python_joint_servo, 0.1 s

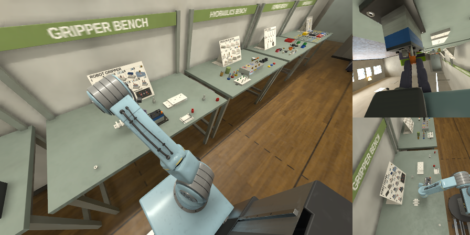R joints -22 45 -18 94 -61 82 -70, 568 -48 121, -20 -76 -62, 97 -26 1, 10. Torso joints 458. Base. Camera 3 135 666, 54 -43 -73, -62 -78 0
arm.servo_j([-0.383, 0.792, -0.316, 1.639, -1.057, 1.436, -1.219])
arm.gripper.move(0.010)
torso.move(0.458)
base.move(0.000, 0.000, 0.000)

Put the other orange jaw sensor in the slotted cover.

arm.servo_j([-0.382, 0.800, -0.314, 1.640, -1.055, 1.427, -1.209])
arm.gripper.move(0.000)
